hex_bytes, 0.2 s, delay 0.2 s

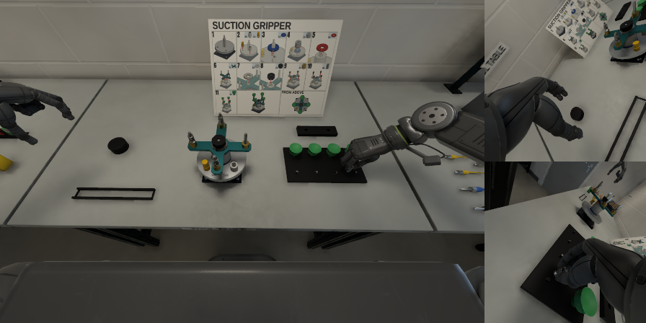R 330 460 277, 0 100 0, -100 0 0, 7, tips 13 30 105, 20 49 105, 5 49 105, -8 34 52, -18 33 47. L -398 270 259, 0 100 0, -42 0 -91, 64, tips 12 -1 105, 20 -78 105, 5 -78 105, -9 -34 56, -18 -33 50. Base. Head 0 57. Camera 492, 0 84 54, 100 0 0

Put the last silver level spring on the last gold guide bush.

7F59336EF80180284BFFF80080080080080080080080080080180B7ED7FE80E7F780080080080080080032E800800800800800800800800800800800800800800800800800800800800
